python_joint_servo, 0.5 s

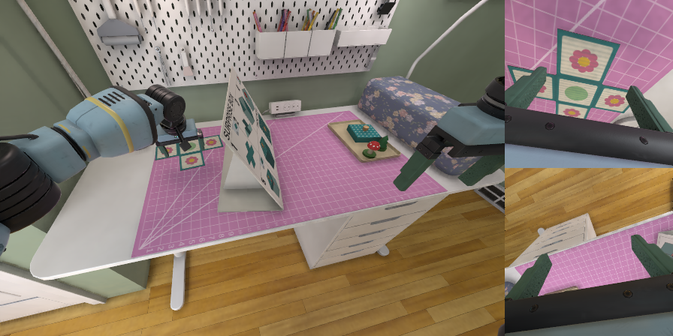R joints 123 67 -58 123 106 -115 58, 411 -331 239, 0 0 -100, 0 100 0, 110. L joints 122 16 -90 50 74 -75 50, 749 183 62, 30 7 -95, -23 97 0, 110. Torso joints 256. Base. Camera 240 -7 467, 70 -6 -71, -9 -100 0
right.servo_j([2.147, 1.174, -1.008, 2.139, 1.842, -2.009, 1.018])
right.gripper.move(0.110)
left.servo_j([2.135, 0.281, -1.574, 0.876, 1.298, -1.309, 0.871])
left.gripper.move(0.110)
torso.move(0.256)
base.move(0.000, 0.000, 0.000)

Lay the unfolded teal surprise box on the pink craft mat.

right.servo_j([2.147, 1.175, -1.008, 2.138, 1.842, -2.009, 1.017])
left.servo_j([2.108, 0.268, -1.578, 0.888, 1.275, -1.289, 0.903])
left.gripper.move(0.103)
